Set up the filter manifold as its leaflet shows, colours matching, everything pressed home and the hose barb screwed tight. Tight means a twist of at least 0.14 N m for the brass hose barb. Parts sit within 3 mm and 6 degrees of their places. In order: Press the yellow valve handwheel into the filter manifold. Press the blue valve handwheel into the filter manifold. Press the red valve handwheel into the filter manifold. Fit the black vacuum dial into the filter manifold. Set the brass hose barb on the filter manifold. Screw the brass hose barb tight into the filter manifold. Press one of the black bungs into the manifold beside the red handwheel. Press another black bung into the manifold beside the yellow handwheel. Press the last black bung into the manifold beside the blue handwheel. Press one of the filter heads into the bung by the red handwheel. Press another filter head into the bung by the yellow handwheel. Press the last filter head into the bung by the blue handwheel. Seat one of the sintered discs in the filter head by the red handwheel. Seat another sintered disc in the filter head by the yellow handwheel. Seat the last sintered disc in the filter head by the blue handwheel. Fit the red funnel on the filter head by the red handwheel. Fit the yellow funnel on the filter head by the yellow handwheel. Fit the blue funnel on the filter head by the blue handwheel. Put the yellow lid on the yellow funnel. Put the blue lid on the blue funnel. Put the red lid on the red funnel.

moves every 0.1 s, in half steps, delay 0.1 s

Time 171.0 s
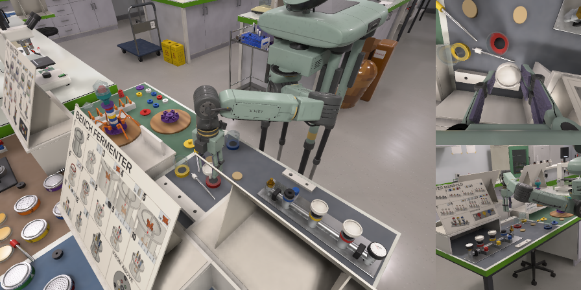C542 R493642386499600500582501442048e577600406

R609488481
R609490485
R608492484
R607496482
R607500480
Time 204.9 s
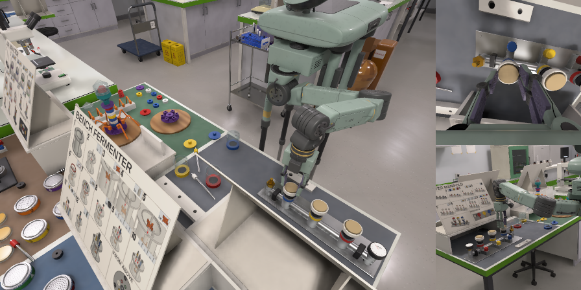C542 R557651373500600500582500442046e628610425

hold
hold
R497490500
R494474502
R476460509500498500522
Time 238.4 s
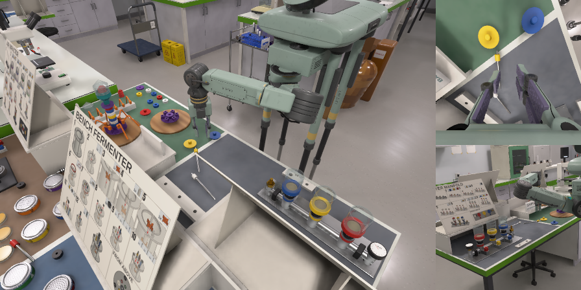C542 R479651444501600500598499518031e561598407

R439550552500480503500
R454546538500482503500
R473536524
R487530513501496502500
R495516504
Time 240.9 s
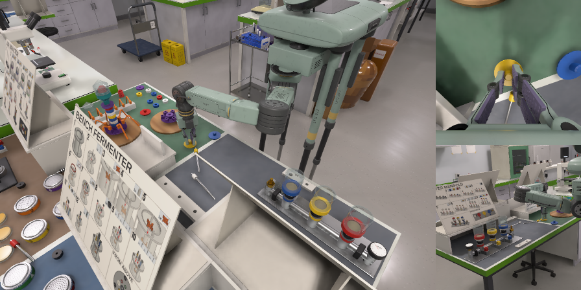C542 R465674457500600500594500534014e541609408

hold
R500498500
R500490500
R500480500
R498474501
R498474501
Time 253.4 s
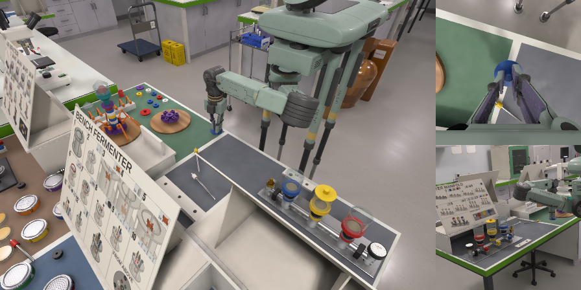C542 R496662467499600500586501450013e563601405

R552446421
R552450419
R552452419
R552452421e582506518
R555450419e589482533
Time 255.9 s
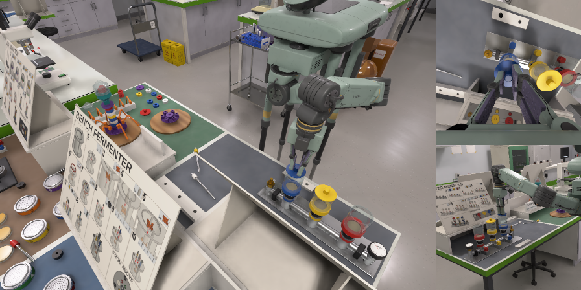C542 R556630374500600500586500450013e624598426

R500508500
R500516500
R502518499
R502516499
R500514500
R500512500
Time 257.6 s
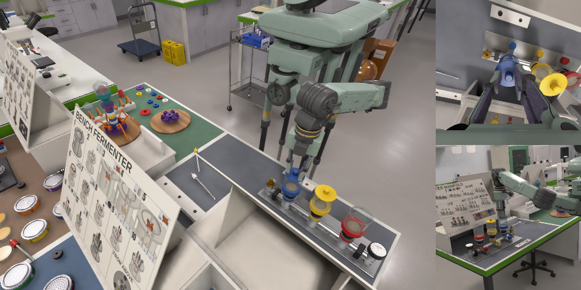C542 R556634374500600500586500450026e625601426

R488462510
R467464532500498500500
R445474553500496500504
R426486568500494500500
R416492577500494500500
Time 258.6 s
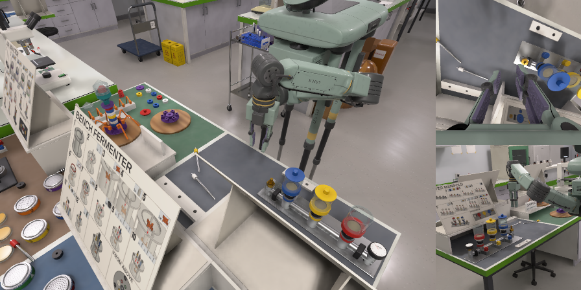C542 R528626399501600500590499456031e611592420

R417506578501492502500e435496471
R415510580501494502500e428500469
R415512580501494502500e423494475
R415512580501494502500e413502473
R417514578501494502500e409508474
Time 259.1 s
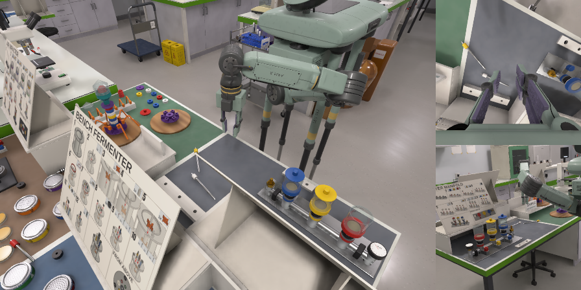C542 R507628420501600500592499462031e594589414

R417520578501494502500e398518473
R417526578498494501500e399510484
R417530578500494500500e393516489
R418532577501492502500e392520495
R417532578501492502500e396514505
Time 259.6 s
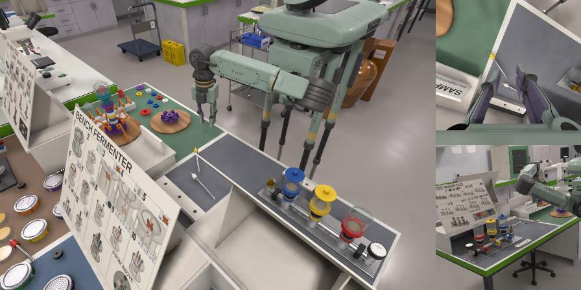C542 R485633440501600499594499467031e567591409

R417528578500494503500e399502518
R415520580500494503500e390518520
R417514578500494503500e391518527
R415516580501494502500
R415516580501494502500
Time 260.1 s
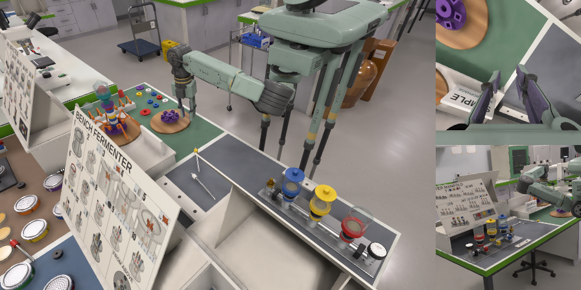C542 R463640461501600500596499473031e538595414

R417516575500494503500
R416520577500492503500
R418524577500492503500
R417524578501494502500
R416524577501494502500
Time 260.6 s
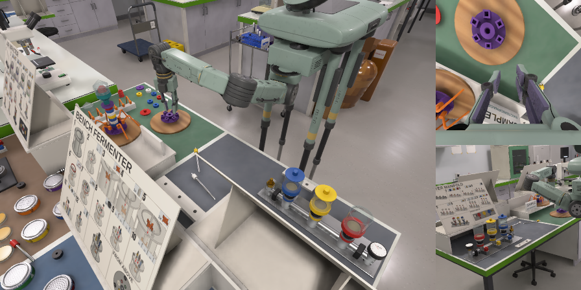C542 R442645482501600500598499479031e514596429

R417524573500494503500
R419524571500494503500
R417526573500494503500
R416528574500494503500
R416532574500494503500
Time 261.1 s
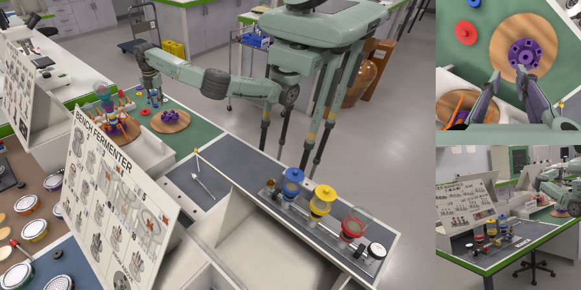C542 R421651502501600500599499485031e494601451

R417534575500494503500
R425538569500494503500e460528625
R434538562500494503500
R452534542
R471532524
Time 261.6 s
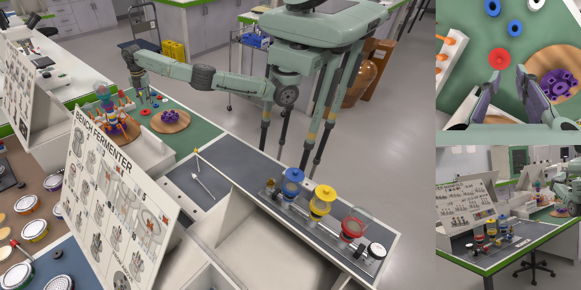C542 R402661521502600500599498490031e482610483

R485524507
hold
hold
hold
R499500498
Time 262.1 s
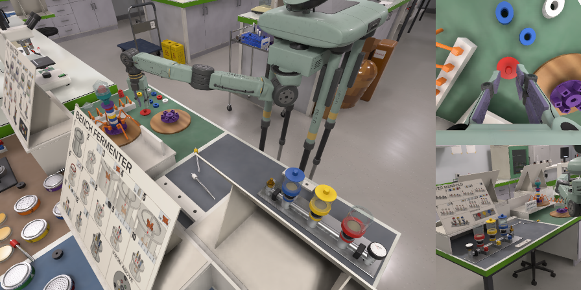C542 R398665524500600500600500491031e481614491

R499510498
R502526496
R502534496
R502534499
R500526500
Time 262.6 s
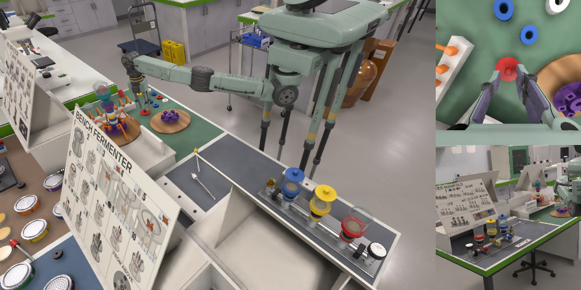C542 R398670523500600500600500490031e481615488

R500520500
R500510500
hold
hold
R500500500500500500477
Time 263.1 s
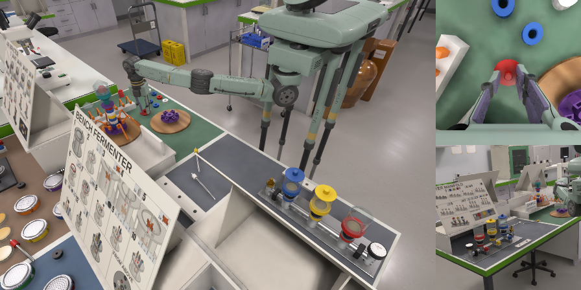C542 R398674523500600500600500491031e480617487

hold
hold
hold
hold
hold
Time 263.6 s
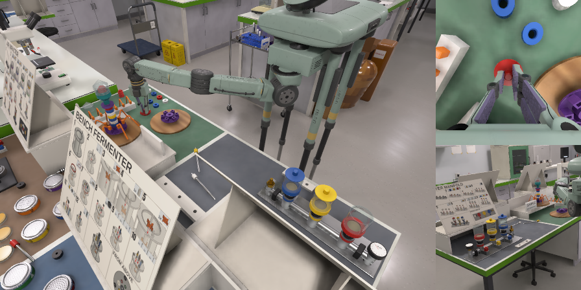C542 R398674523500600500600500491015e480617487

hold
hold
hold
R500492500
R500482500
R500474500
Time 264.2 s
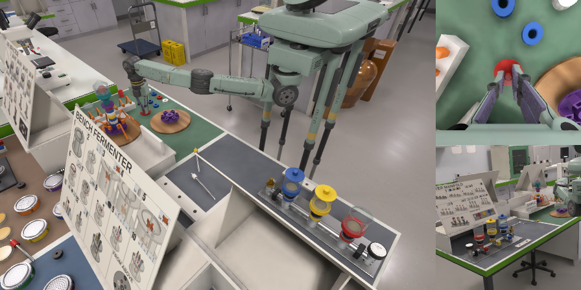C542 R398674523500600500600500491014e480617487

R500472500
R500482500
hold
hold
R514484489
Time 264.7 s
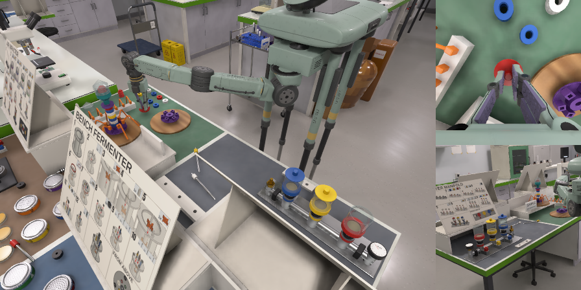C542 R398669523500600500600500490014e481615488

R530468473
R549460447
R567462430502498499500
R578464421
R582466423
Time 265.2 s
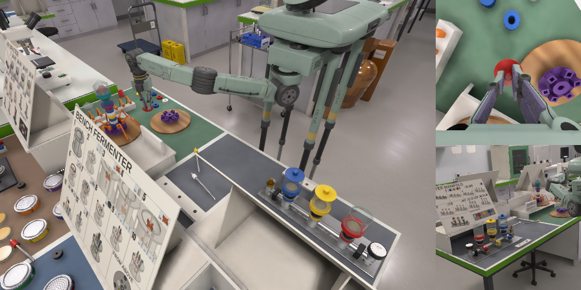C542 R408662514499600500600501491014e485607468

R582470423
R584472419500498497500
R585472415e569484405
R587472416500498497500e572498408
R586474419500498497500e575498415
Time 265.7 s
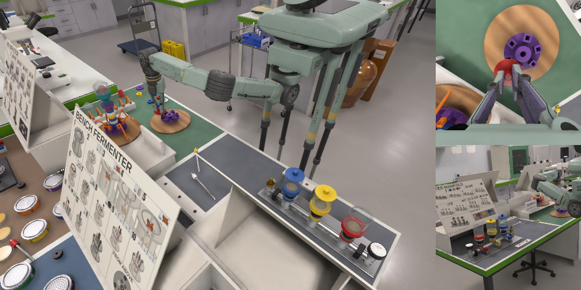C542 R429654494499600500600501492014e502599440

R589474419
R591476418500498497500
R589482419500496497500
R586484419
R585484418499498498500
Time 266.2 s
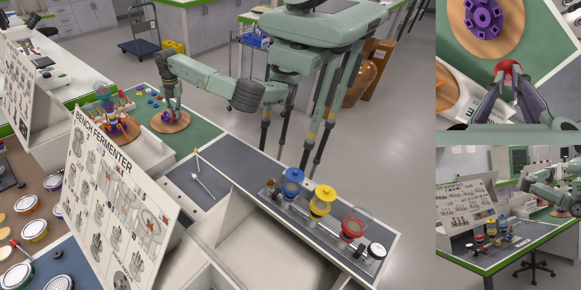C542 R451648473499600500600501494014e524597420

R584482416499498498500
R585484415500496497500
R584486419
R585486420500496497500
R588486421e610506483
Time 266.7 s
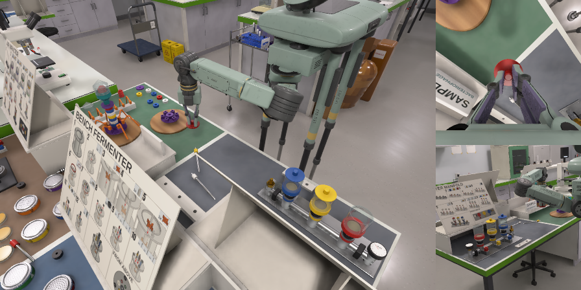C542 R473644452499600500600501497014e551598408

R590484421499496498500e616498493
R589482419e612502499
R586480419500496500500e605514502
R585480420e596518507
R586480422500496497500e594512514
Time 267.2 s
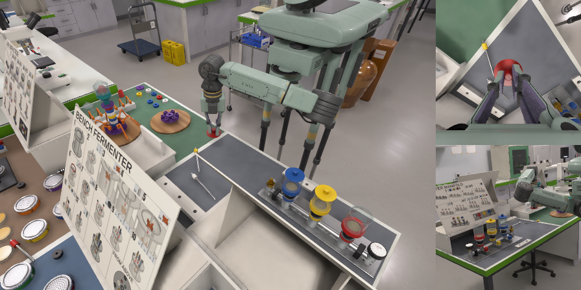C542 R495639431499600500600501500014e580600406

R586478422e590502522
R583478422499498498500e587486534
R582476417499496498500e585478541
R579474417e569490534
R581474416500496500500e560488536
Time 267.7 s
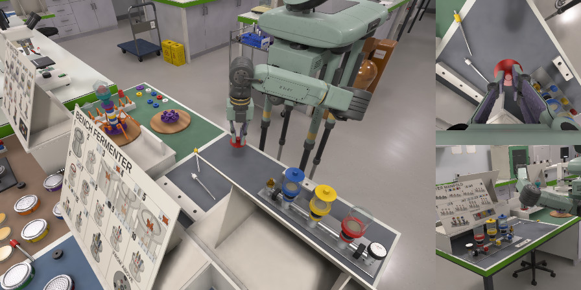C542 R517634411500600500600500502014e603600413

R579476420e553480539
R584476419499496498500e546488535
R584478419e536502522
R584484419e533494525
R586486419499498498500e530482530
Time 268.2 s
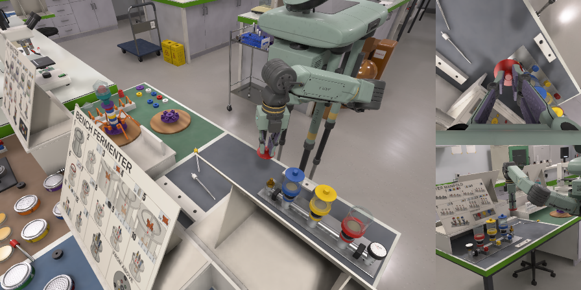C542 R539627389500600501600500505014e617598421

R585488420e521490522
R584490419497498500500e513502510
R584494416e507508502
R587498414499496498500e502510496
R585500415e494510489
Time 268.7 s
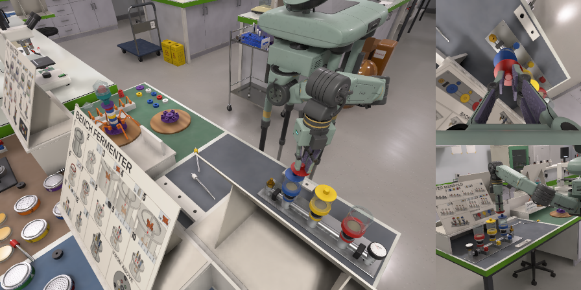C542 R561624368499600500600501507014e622597425

R581500416e487504487
R582504417
R581508419
R570518430
R556524442
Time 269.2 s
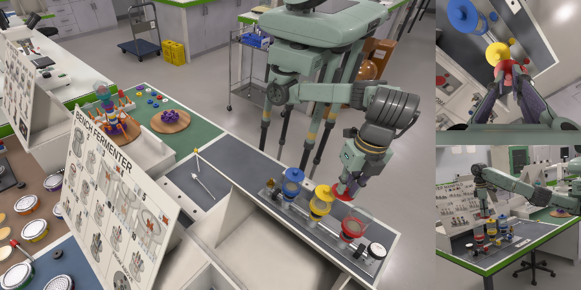C542 R583625347499600501600500508014e618599421

R535526461
R519524476
R505516491
hold
hold
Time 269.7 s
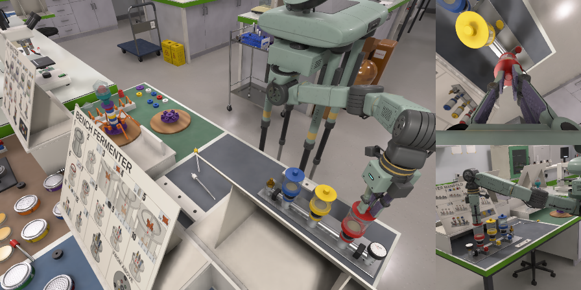C542 R592630338500600500600500508014e616601418

R497500500
hold
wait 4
R498506501
R498510501
R498514501
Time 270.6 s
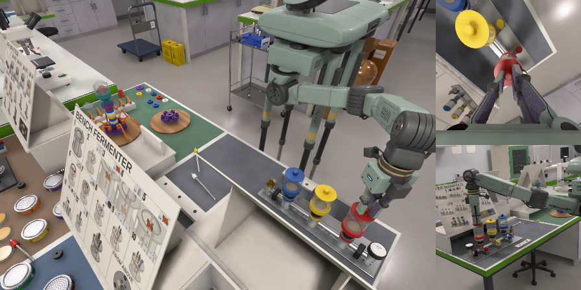C542 R592631338500600500600500508014e616602418

R500514503
R501514502
R502512499
R500508500
hold
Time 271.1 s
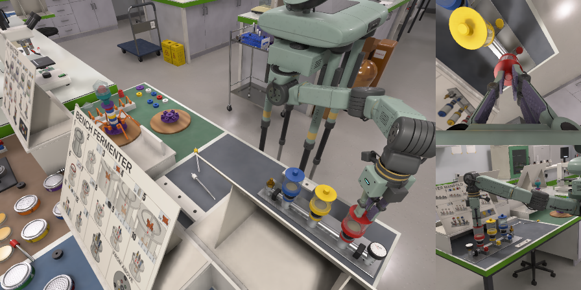C542 R592634338500600500600500508014e618604419

hold
hold
R499502498501500502514
R499502498501500502513
R500502500
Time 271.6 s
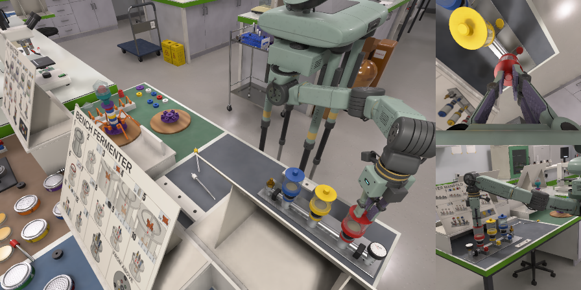C542 R592634338500600500600500508017e618604419

hold
hold
hold
R500494500
R500476500
R502454512
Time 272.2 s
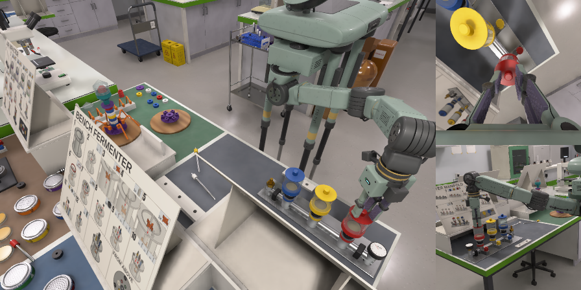C542 R592634338499600500600501508027e617604419

R504438530
R510440554500500500533
R516448580
R522462596
R524472605
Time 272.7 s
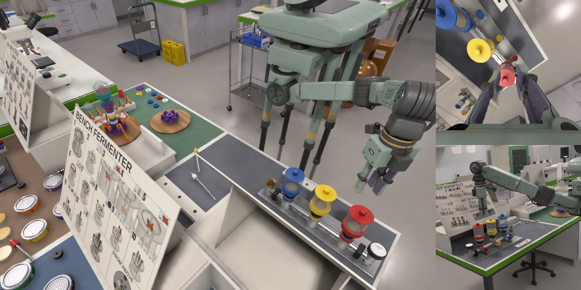C542 R594620350500600500600500508034e622597425

R523482598
R519490580
R514494561
R508496545503500500500e521494535
R504498527
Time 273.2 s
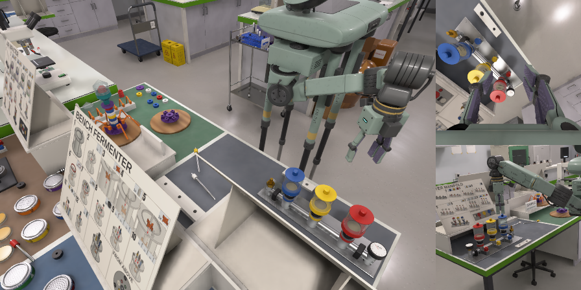C542 R599616372500600499600500508060e637597441

R502500512
hold
hold
hold
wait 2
R502500499
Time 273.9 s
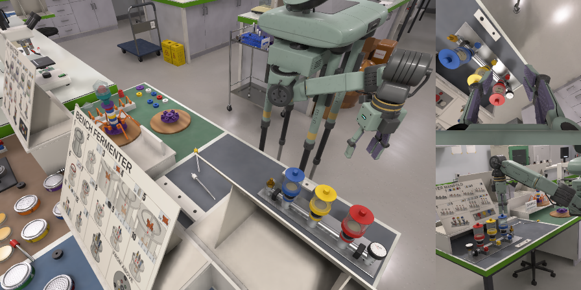C542 R599616374500600500600500508060e639596444

hold
hold
hold
hold
hold
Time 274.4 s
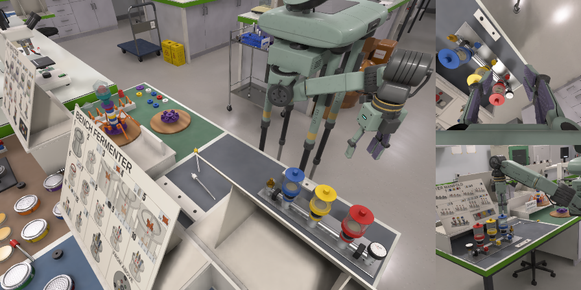C542 R599616374500600500600500508060e639596444

hold
hold
hold
hold
hold
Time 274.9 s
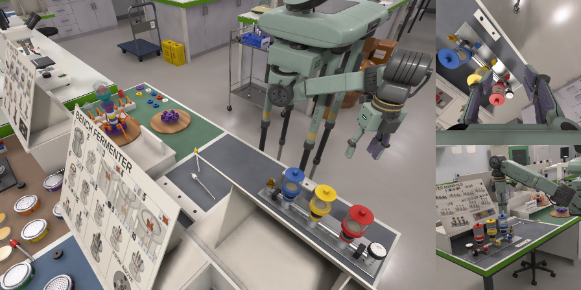C542 R599616374500600500600500508060e639596444

done
